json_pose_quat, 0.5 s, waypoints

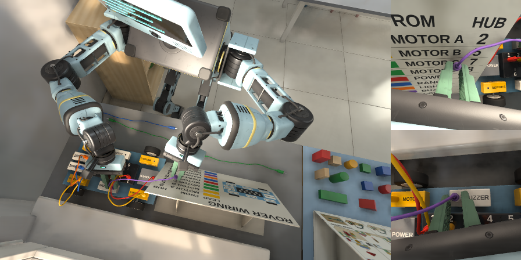R 704 -29 810, 53 18 -83, 31 -95 -1, 19. L 606 183 907, 52 -7 -85, -11 -99 2, 12. Base. Camera 713 252 1565, -38 -9 -92, -34 94 5
{"right": {"position": [0.704, -0.029, 0.810], "rotation": [0.052, -0.944, -0.149, -0.291], "gripper": 0.019}, "left": {"position": [0.606, 0.183, 0.907], "rotation": [0.024, 0.960, -0.048, 0.274], "gripper": 0.012}, "base": [0.000, 0.000, 0.000]}

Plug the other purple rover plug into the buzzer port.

{"right": {"position": [0.665, -0.043, 0.902], "rotation": [0.050, -0.944, -0.149, -0.289], "gripper": 0.059}, "left": {"position": [0.605, 0.178, 0.909], "rotation": [0.024, 0.961, -0.047, 0.273], "gripper": 0.000}}
